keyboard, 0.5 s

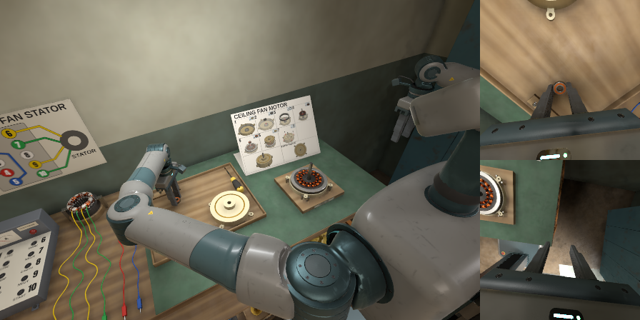R 590 553 758, 0 100 0, 90 0 43, 52. L -344 756 674, 0 100 0, -17 0 -99, 34. Base. Camera 775, -5 63 77, 100 8 0

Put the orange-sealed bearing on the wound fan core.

L> d36 r45 w3 x5
